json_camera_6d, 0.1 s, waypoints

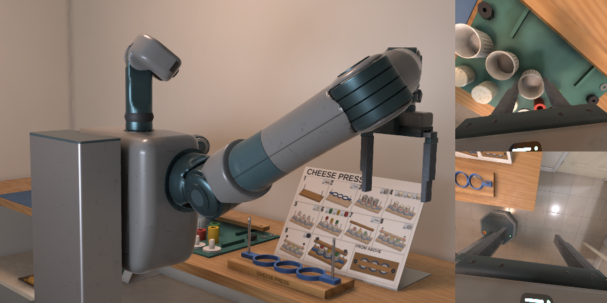R 348 81 1337, -1 99 14, 70 11 -71, 128. L -103 236 2213, -1 99 14, 100 1 1, 64. Base. Camera 592, 1 -99 -14
{"right": {"position": [0.348, 0.081, 1.337], "rotation": [0.718, -0.087, 0.690, 0.696, 0.108, -0.710], "gripper": 0.128}, "left": {"position": [-0.103, 0.236, 2.213], "rotation": [-0.007, -0.136, 0.991, 1.000, 0.012, 0.008], "gripper": 0.064}, "base": [0.000, 0.000, 0.000]}

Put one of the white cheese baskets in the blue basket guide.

{"right": {"position": [0.348, 0.081, 1.338], "rotation": [0.718, -0.088, 0.690, 0.696, 0.108, -0.710], "gripper": 0.128}, "left": {"position": [-0.103, 0.220, 2.210], "rotation": [-0.006, -0.137, 0.991, 1.000, 0.010, 0.008], "gripper": 0.056}, "base": [0.000, 0.000, 0.000]}
